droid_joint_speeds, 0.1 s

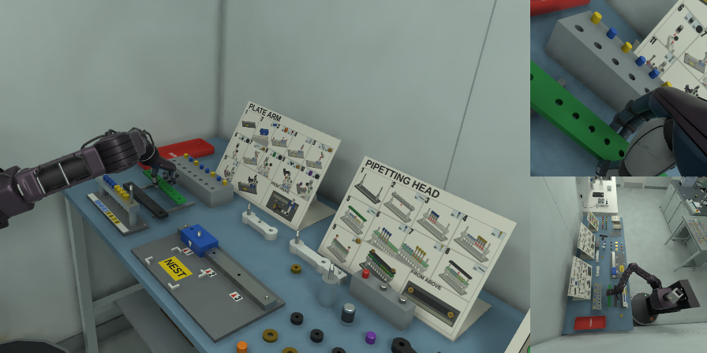R joints 119 35 -124 102 72 -59 81, 568 -127 51, 0 0 -100, 99 -12 0, 28, tips 13 18 104, 20 58 105, 5 58 105, -8 33 50, -18 33 45. Torso joints 531. Base. Camera -198 -1293 800, 65 61 -45, 71 -70 7

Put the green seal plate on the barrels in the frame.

[0.00, 0.00, 0.00, 0.00, 0.00, 0.00, 0.00, 0.84, 0.000, 0.000, 0.000, 0.000, 0.000, 0.000, 0.000, 0.000, 0.000, 0.000, 0.000, 0.000, 0.000, 0.000, 0.000, 0.000, 0.000, 0.000, 0.00]
